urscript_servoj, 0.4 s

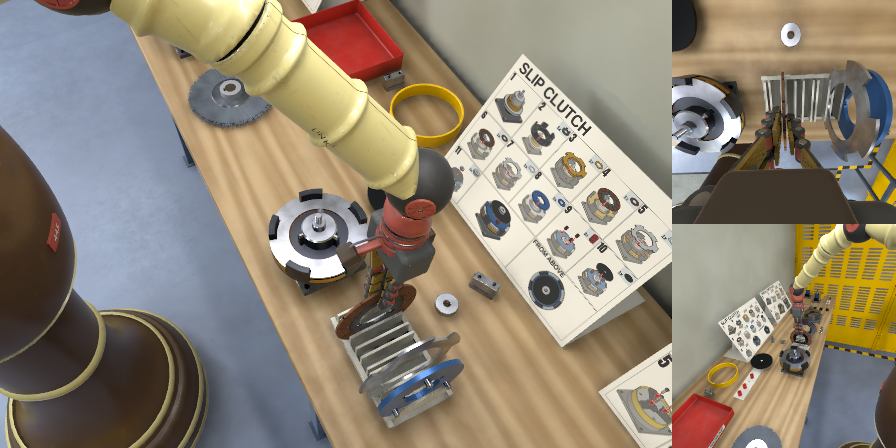R joints 11 59 11 68 -4 47 -30, 719 -153 141, -10 -4 -99, 36 -93 0, 8. Torso joints 415. Base. Camera 609 -535 962, 5 53 -84, 99 -10 0
servoj([0.1994, 1.0212, 0.1948, 1.1918, -0.0730, 0.8169, -0.5183])
rq_move(239)
set_torso([0.415])
set_base([0.000, 0.000, 0.0000])

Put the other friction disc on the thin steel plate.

rq_move(255)
set_base([0.000, 0.000, -0.0002])
